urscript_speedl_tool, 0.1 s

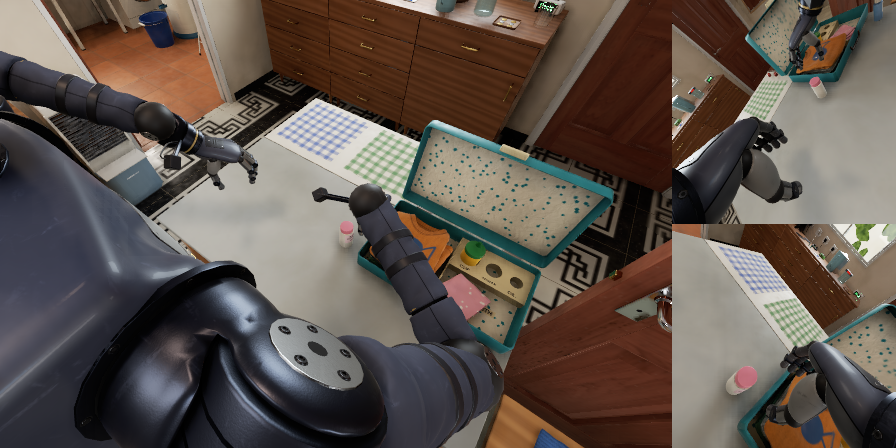R 69 631 461, 0 100 0, 25 0 97, 60, tips 15 10 124, 21 84 126, 4 84 125, -13 85 122, -28 87 109. L -259 562 531, 0 100 0, -95 0 -33, 61, tips 15 -9 125, 21 -85 125, 4 -86 126, -12 -85 122, -27 -88 109. Base. Camera 765, -1 82 58, 100 1 0

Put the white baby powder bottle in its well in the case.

speedl(in_tool([0.098, -0.001, 0.049, 0.06, 0.05, -0.11]), a=5) # right
rq_move(96) # right
set_thumb([0.000, 0.000, 0.000]) # right
set_index([0.000, 0.000, 0.000]) # right
set_middle([0.000, 0.000, 0.000]) # right
set_ring([0.000, 0.000, 0.000]) # right
set_little([0.000, 0.000, 0.000]) # right
speedl(in_tool([0.000, 0.000, 0.000, 0.00, 0.00, 0.00]), a=5) # left
rq_move(91) # left
set_thumb([0.000, 0.000, 0.000]) # left
set_index([0.000, 0.000, 0.000]) # left
set_middle([0.000, 0.000, 0.000]) # left
set_ring([0.000, 0.000, 0.000]) # left
set_little([0.000, 0.000, 0.000]) # left
set_base([0.000, 0.000, 0.00])
